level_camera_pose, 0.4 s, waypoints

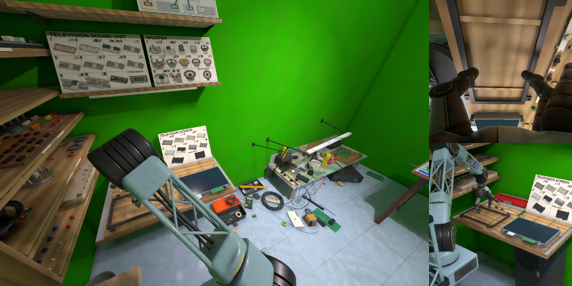R -470 750 571, 0 100 2, -39 -2 92, 92, tips 0 -59 176, 30 125 157, 0 56 178, -30 125 157. Base. Camera 838, 0 54 84, 100 0 0
R383687393500600502461498592092t500500500i500500500m500500500r500500500 B500500500

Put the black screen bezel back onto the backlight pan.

R382689393499600502460498592093
